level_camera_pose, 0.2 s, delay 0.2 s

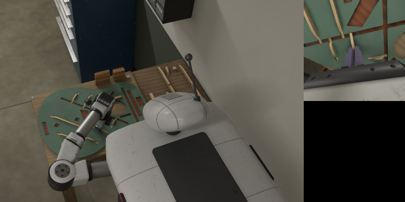R -145 1380 915, -16 98 7, 37 0 93, 6. Base. Camera 1404, 6 78 62, 100 -7 0
R464845479484598507537500593006 B500500500

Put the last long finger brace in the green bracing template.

R464846479484598507537500593000
